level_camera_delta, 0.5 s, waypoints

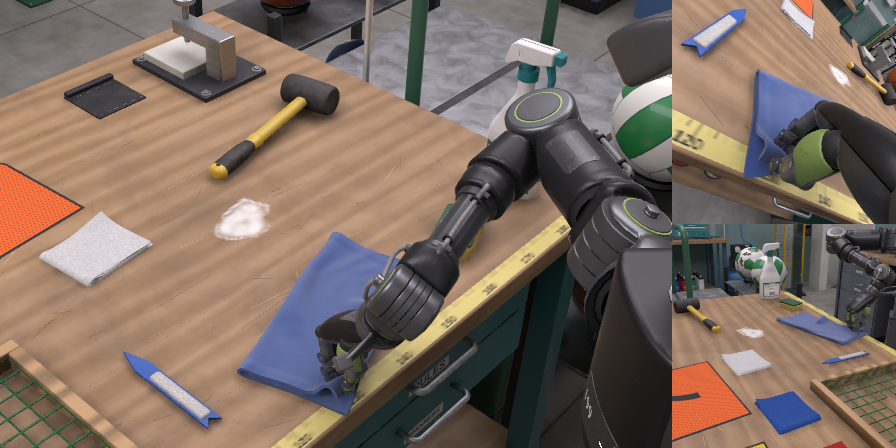R 31 949 913, 4 100 -7, -56 8 82, 14, tips 16 36 112, 25 66 113, 6 67 114, -11 64 111, -27 63 99. Camera 977, 1 61 79, 100 -2 0

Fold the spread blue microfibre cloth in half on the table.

R502490498496500497519t500487501i500512501m500512500r500514500l499515499
